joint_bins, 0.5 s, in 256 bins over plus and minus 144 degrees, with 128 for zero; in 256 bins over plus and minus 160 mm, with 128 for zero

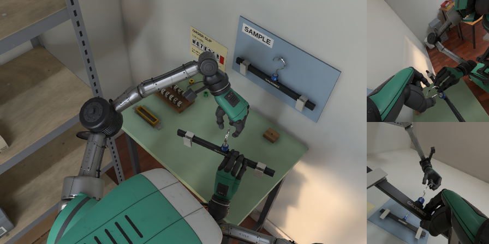R joints 80 34 -108 120 -68 -98 99, 504 -18 171, 100 4 3, -3 6 100, 18, tips 14 21 124, 20 55 126, 4 54 126, -13 53 122, -28 49 109. L joints 120 26 -81 72 128 -87 -45, 508 13 282, 0 3 -100, 16 99 3, 18, tips 15 -23 125, 15 -70 126, 6 -44 74, -10 -40 65, -21 -39 59. Torso joints 198. Base. Camera -115 -176 1144, 54 29 -79, 48 -88 0

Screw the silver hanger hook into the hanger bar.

128 128 128 128 128 128 128 9 128 128 128 128 128 128 128 128 128 128 128 128 128 128 128 144 133 114 149 105 141 196 91 128 129 128 128 126 128 128 128 128 128 128 128 128 128 128 129 128 128 128
